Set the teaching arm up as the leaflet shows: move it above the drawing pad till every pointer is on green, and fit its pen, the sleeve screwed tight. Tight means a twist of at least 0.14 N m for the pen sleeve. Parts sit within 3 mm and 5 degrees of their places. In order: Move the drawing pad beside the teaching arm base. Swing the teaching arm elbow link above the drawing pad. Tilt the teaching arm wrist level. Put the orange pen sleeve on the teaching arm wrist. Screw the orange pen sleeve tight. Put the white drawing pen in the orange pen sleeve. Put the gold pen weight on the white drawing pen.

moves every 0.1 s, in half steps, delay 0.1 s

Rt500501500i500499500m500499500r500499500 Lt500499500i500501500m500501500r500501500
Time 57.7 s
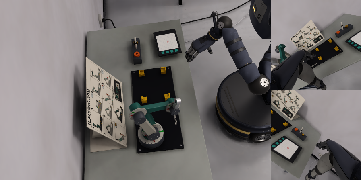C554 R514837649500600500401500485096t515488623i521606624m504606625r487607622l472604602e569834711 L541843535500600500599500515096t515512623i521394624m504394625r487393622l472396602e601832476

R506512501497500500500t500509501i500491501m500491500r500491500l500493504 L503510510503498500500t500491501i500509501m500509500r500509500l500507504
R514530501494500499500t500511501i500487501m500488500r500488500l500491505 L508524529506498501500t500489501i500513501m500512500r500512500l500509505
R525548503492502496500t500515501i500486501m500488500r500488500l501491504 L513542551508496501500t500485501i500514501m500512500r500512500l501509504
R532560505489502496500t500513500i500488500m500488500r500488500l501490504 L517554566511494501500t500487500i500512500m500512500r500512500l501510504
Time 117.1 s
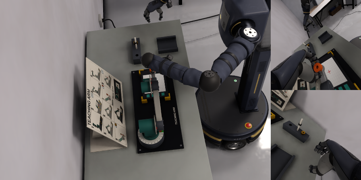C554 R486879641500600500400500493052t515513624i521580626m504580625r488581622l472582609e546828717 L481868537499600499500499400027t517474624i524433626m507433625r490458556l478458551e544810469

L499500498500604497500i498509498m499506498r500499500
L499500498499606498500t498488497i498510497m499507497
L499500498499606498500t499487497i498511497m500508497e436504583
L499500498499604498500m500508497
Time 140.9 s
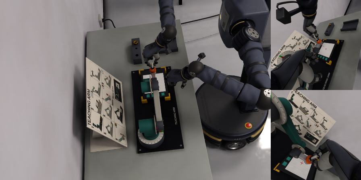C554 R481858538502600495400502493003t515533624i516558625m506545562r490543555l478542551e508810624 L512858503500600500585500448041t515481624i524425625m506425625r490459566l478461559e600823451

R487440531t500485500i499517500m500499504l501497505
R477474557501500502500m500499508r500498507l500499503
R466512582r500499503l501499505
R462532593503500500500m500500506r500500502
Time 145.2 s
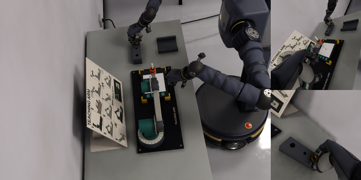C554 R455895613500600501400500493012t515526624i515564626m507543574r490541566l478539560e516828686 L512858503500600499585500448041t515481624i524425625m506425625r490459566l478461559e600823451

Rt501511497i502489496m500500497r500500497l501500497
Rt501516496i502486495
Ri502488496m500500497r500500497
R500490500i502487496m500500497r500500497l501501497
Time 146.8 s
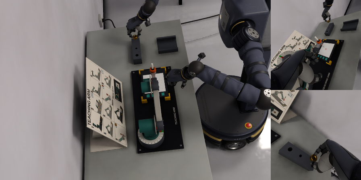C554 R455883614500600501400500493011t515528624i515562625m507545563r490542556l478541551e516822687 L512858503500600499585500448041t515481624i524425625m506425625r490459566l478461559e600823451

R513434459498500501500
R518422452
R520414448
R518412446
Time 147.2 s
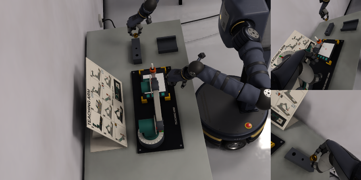C554 R458870605499600500400499493011t516528624i515562625m507545563r490542556l478541551e514816683 L512858503500600499585500448041t515481624i524425625m506425625r490459566l478461559e600823451

R519418441498500501500
R523426433
R528442421
R532458410
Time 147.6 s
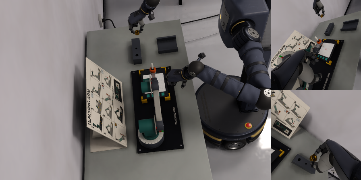C554 R462852592498600499400498493011t516528624i515563625m507545563r490542556l478541551e511807673 L512858503500600499585500448041t515481624i524425625m506425625r490459566l478461559e600823451

R537478403498500501500
R539492402
R539500402
R539500402500500503500
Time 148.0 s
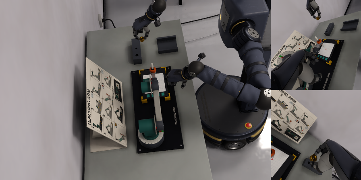C554 R470846572498600499400498493011t516528624i515563625m507545563r490542556l478541551e507802655 L512858503500600499585500448041t515481624i524425625m506425625r490459566l478461559e600823451

R537500403
R535502407498500501500
R530508419
R520512435498500501500
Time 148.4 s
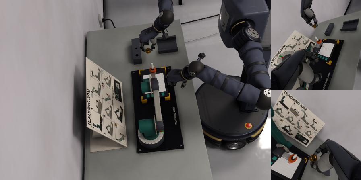C554 R478847550497600499400497493011t516528624i515563625m507545563r490542556l478541551e508801634 L512858503500600499585500448041t515481624i524425625m506425625r490459566l478461559e600823451

R511518453
R505520468
R502512483
hold
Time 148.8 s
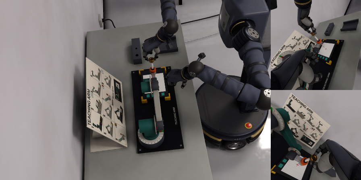C554 R481850539497600498400497493011t516528624i515563625m507545563r490542556l478541551e510803623 L512858503500600499585500448041t515481624i524425625m506425625r490459566l478461559e600823451

hold
hold
hold
R502504499500500503500
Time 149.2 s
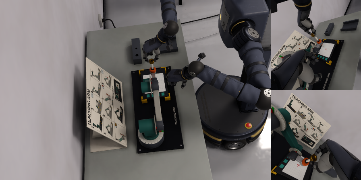C554 R481851538497600498400496493011t516528624i515563625m507545563r490542556l478541551e510803622 L512858503500600499585500448041t515481624i524425625m506425625r490459566l478461559e600823451

R503508500498500504500
R501510502
R500512503
R500514500
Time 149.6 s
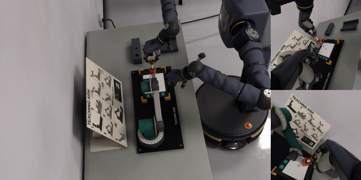C554 R481852538495600497400494493011t516528624i515563625m507545563r490542556l478541551e510803623 L512858503500600500585500448041t515481624i524425625m506425625r490459566l478461559e600823451

R500516500
R500518500
R500520500
R500524500
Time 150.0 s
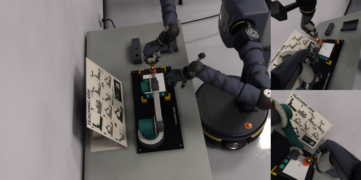C554 R481856538495600497400495493011t516528624i515563625m507545563r490542556l478541551e509805623 L512858503500600500585500448041t515481624i524425625m506425625r490459566l478461559e600823451

R500528500e494532499
R500528500e494536499
R500522500e496532498
R500510500
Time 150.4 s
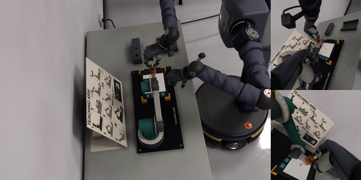C554 R481862538495600497400495493011t516528624i515563625m507545563r490542556l478541551e509811622 L512858503500600499585500448041t515481624i524425625m506425625r490459566l478461559e600823451

hold
hold
hold
Rt501510497i502490497l500501500
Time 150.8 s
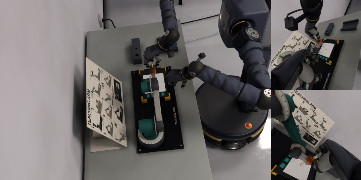C554 R481863538495600497400495493010t516528624i515563625m507545563r490542556l478541551e508813622 L512858503500600499585500448041t515481624i524425625m506425625r490459566l478461559e600822451

R501498502t500504499i500497499
R501496502t500499500i500501500l500499500
R500490500t500498500i500502500l500499500
R498470501t500497500i500503500
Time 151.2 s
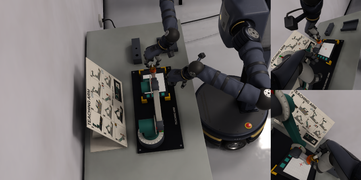C554 R481863538495600497400495493013t515527624i515564625m507545563r490542556l478541551e508813623 L512858503500600500585500448041t515481624i524425625m506425625r490459566l478461559e600822451

R500448503t500496500i500504500
R503430510t500491500i500511500m500499505r500499502l501499503
R509424521t500493500m500500506r500498506
R525444550502500499500i500507500m499500507r500500505l501499506e498456542
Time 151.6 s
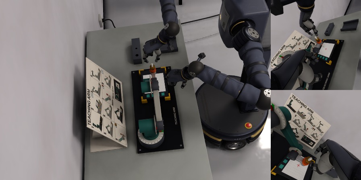C554 R481850539495600497400494493022t515520624i515572625m507544565r490542557l478540552e509807623 L512858503500600500585500448041t515481624i524425625m506425625r490459566l478461559e600822451

R539472577502500496500m499500506r500499503e495458571
R544488593503500495500m500499505r500500502l500499503e494472585
R545494597503500495500r500500502l500500502e495486586
R544496593503500495500m500500502r500500502l500500502
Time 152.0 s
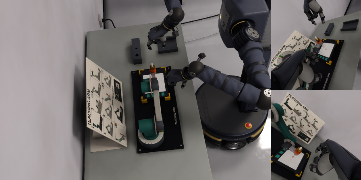C554 R490844556497600498400497493027t515517624i515576625m506543573r490541562l479539557e508799637 L512858503500600500585500448041t515481624i524425625m506425625r490459566l478461559e600822451

R542494584r500500502
R533496566502500496500r499500502
R524500545502500496500
R512502524r500499501
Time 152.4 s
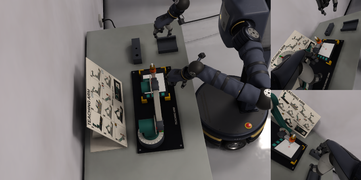C554 R498843572499600499400499493027t515517624i515576625m506544574r490541565l479539559e509797653 L512858503500600500585500448041t515481624i524425625m506425625r490459566l478461559e600822451

Rr500499501
hold
R502500499
hold
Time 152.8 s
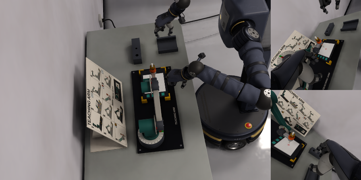C554 R498843574500600500400500493027t515517624i515576625m506544574r490540566l479539559e509797656 L512858503500600500585500448041t515481624i524425625m506425625r490459566l478461559e600822451

hold
hold
hold
hold
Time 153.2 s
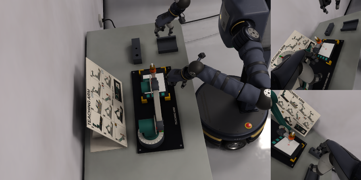C554 R499843574500600500400500493027t515517624i515576625m506544574r490540566l479539559e509797656 L512858503500600499585500448041t515481624i524425625m506425625r490459566l478461559e600822451

hold
hold
hold
hold
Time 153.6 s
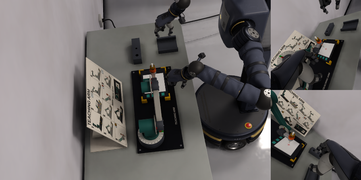C554 R499843574500600500400500493027t515517624i515576625m506544574r490540566l479539559e509797656 L512858503500600499585500448041t515481624i524425625m506425625r490459566l478461559e600822451

done
